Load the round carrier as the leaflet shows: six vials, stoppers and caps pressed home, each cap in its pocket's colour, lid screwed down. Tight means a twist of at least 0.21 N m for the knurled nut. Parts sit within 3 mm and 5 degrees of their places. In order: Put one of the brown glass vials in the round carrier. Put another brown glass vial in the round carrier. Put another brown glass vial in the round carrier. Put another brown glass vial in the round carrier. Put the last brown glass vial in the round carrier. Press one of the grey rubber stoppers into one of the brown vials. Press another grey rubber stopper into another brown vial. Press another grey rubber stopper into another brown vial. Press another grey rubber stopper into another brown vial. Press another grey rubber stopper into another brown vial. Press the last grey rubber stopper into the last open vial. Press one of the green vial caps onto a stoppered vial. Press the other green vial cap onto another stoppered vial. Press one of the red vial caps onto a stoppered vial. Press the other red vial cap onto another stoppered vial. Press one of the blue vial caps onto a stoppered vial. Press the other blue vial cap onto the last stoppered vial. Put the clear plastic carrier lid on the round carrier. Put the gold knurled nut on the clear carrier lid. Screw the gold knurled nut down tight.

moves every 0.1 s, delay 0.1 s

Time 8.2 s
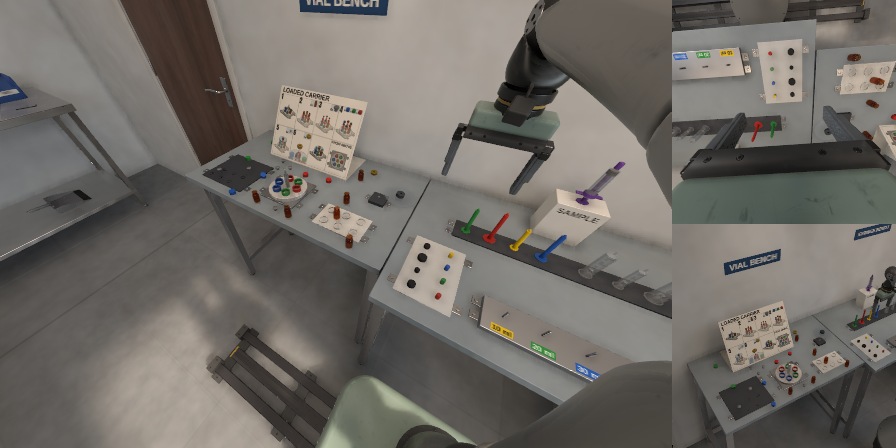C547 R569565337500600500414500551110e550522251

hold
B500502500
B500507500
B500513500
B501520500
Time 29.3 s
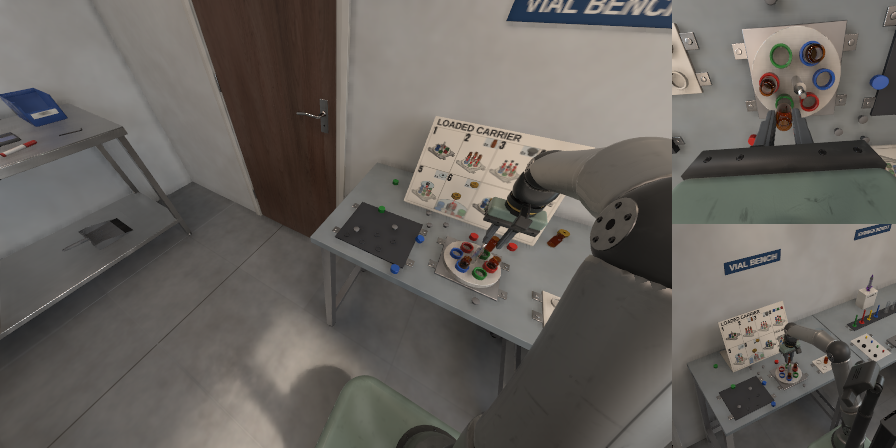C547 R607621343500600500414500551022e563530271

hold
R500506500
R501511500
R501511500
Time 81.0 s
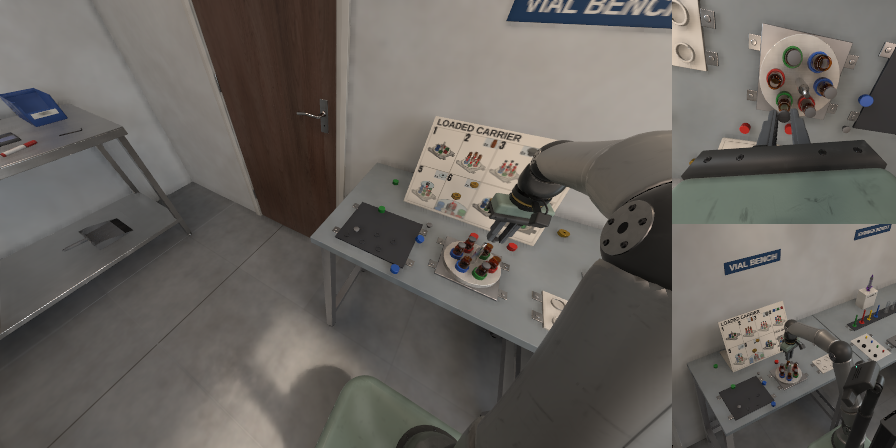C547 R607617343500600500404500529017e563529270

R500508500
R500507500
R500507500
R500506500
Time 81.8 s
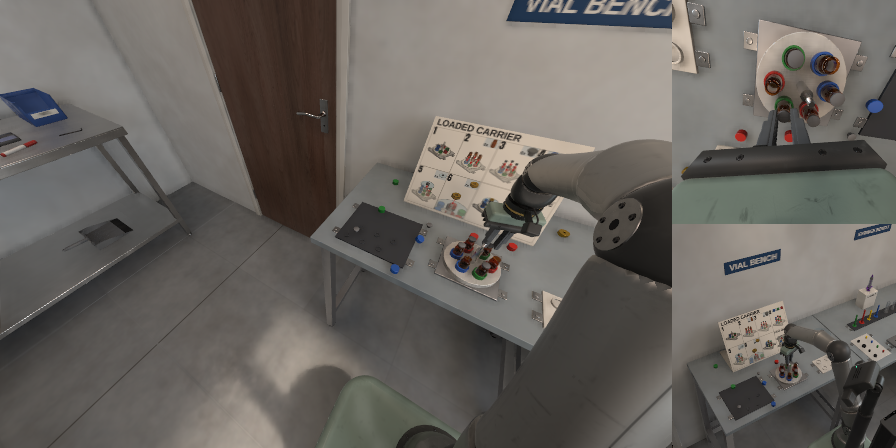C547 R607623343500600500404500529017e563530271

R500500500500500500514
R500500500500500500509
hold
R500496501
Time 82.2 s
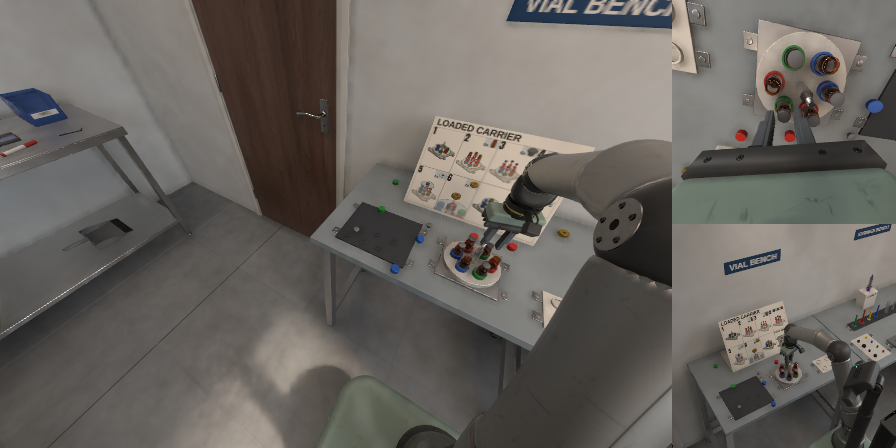C547 R607623343500600500404500529026e563530271

R500493501500500500482
R500495500
hold
R500502500
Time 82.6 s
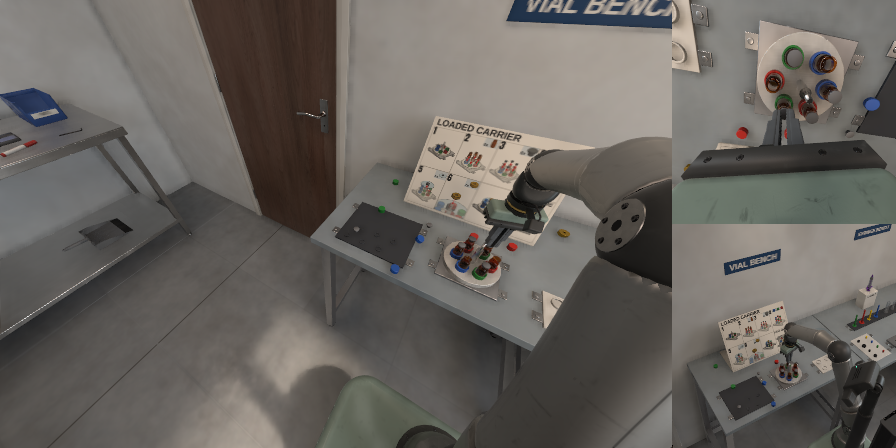C547 R607621343500600500404500529007e563530271

R500505500
R500507500
R500507500
hold
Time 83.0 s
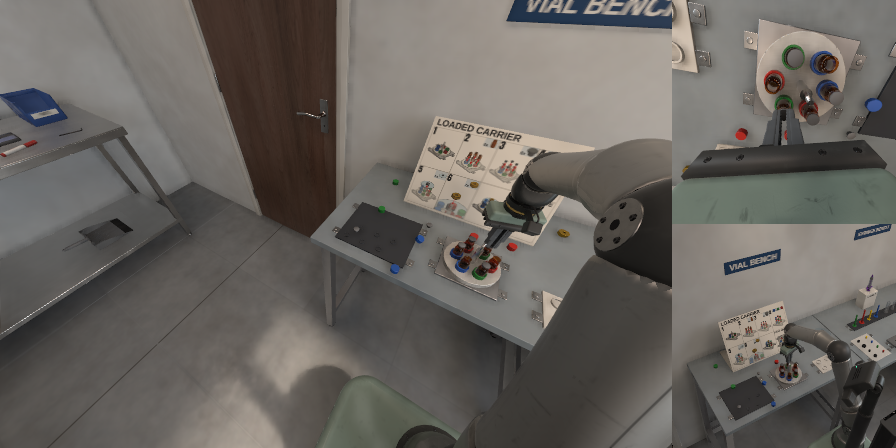C547 R607622343500600500404500529007e564530271

hold
R499495500
R497483501
R486473505500501500500
R472473508500503500528
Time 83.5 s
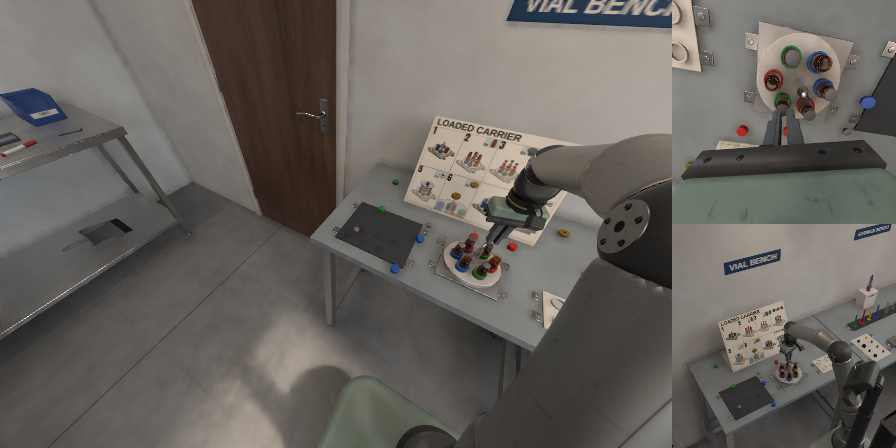C547 R606617344500600500404500529007e563530270

R460481512500504500500
R453489514500504500500
R449496515500504500500
R448501515500504500500
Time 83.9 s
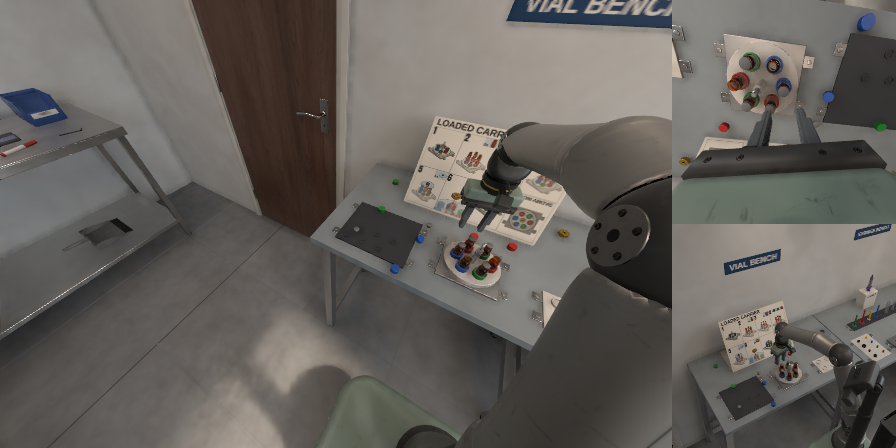C547 R587610349500600500406500534035e557528268

R449506516500504500500
R449508516500504500500
R449510515500504500500
R450512515500503501500
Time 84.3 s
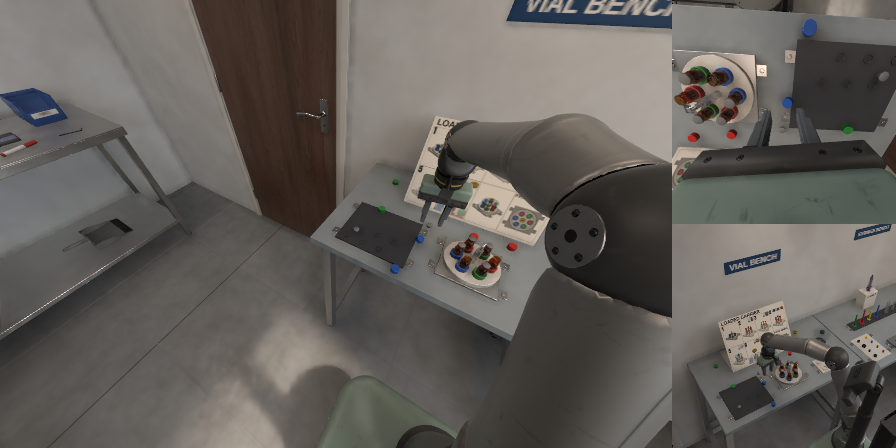C547 R564612357501600500409501540035e551528270

R451515515500503501500
R451516515501504500500
R451518514501504500500e480509516
R452519514500504500500
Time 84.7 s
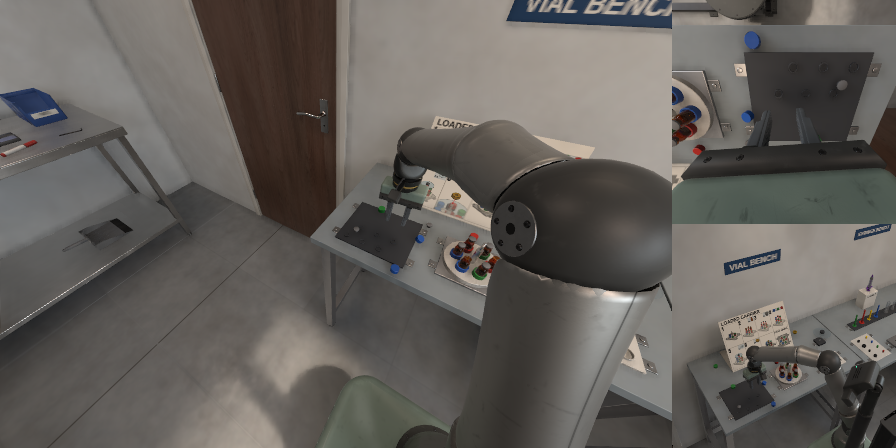C547 R542619363500600500411500546035e545531277

R456521514500504500500
R460522512500503501500
R466520510500503501500
R476517507501503500500
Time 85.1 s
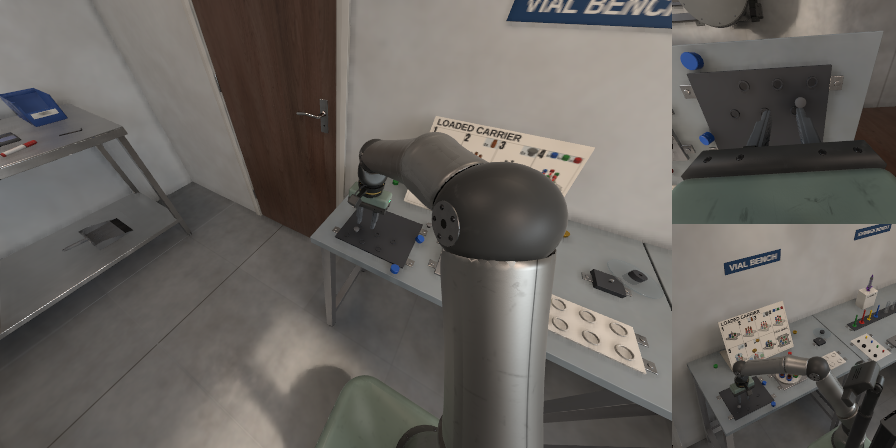C547 R523628369500600499414500550035e537537285

R488510504
R496503501
R500500500
hold
hold
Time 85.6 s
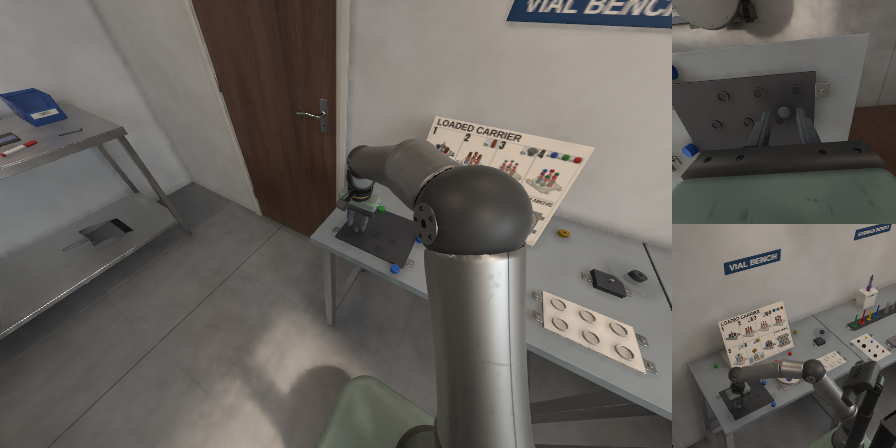C547 R518632371500600500415500552035e533539288

hold
R501500500
hold
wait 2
R500507501
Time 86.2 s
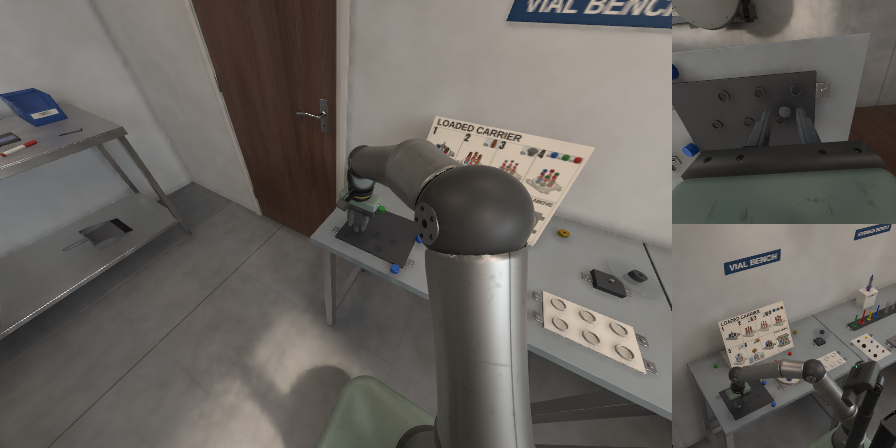C547 R518632371500600500415500552035e533539288

R500513501
R500510501499500500500
R500503500
hold
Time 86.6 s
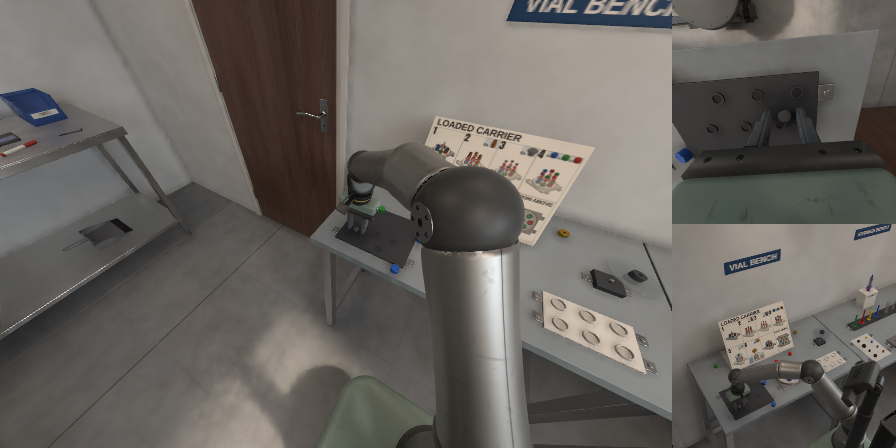C547 R518636371500600500415500552035e533541290

hold
R499500500500500500475
hold
R500500500
